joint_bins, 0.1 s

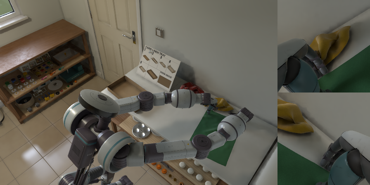R joints 120 42 -89 38 102 -50 -21, 1016 -531 820, 0 0 -100, 98 21 0, 39, tips 21 28 153, 30 88 154, 6 87 154. L joints 119 -22 -88 25 52 -66 60, 971 -301 820, 0 0 -100, -99 -11 0, 39, tips 22 -28 153, 30 -88 154, 6 -87 154. Torso joints 305. Base. Camera -260 -816 2293, 47 53 -71, 71 -70 -6

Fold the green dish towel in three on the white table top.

128 128 128 129 128 128 129 69 128 132 127 128 126 128 128 127 128 128 128 128 129 128 128 129 57 129 123 126 128 131 127 128 130 127 128 128 128 128
